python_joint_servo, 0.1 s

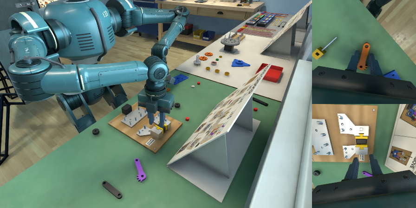R joints 89 24 -95 85 -91 85 -44, 503 -87 914, 1 -1 -100, 97 26 0, 30. L joints 86 57 -113 134 -110 73 -70, 301 201 834, 0 0 -100, -50 87 0, 27. Torso joints 381. Base. Camera 796 -446 1352, -50 61 -61, 79 62 -2
right.servo_j([1.552, 0.421, -1.652, 1.490, -1.590, 1.484, -0.760])
right.gripper.move(0.030)
left.servo_j([1.506, 0.993, -1.974, 2.333, -1.925, 1.271, -1.219])
left.gripper.move(0.027)
torso.move(0.381)
base.move(0.000, 0.000, 0.000)

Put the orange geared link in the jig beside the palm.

right.servo_j([1.555, 0.541, -1.649, 1.500, -1.588, 1.483, -1.183])
left.servo_j([1.506, 0.992, -1.974, 2.333, -1.926, 1.271, -1.217])
left.gripper.move(0.000)
